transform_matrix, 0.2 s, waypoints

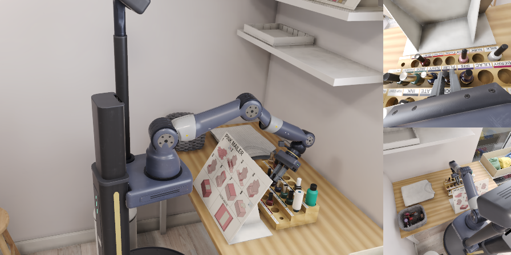R 537 -158 97, -67 -5 -74, -7 100 0, 15. Base. Camera -482 -1271 1034, 42 80 -44, 89 -45 4
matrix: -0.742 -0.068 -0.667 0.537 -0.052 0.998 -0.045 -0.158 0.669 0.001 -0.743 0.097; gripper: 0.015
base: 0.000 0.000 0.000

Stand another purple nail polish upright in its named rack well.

matrix: -0.742 -0.069 -0.667 0.537 -0.052 0.998 -0.045 -0.158 0.669 0.001 -0.743 0.097; gripper: 0.030
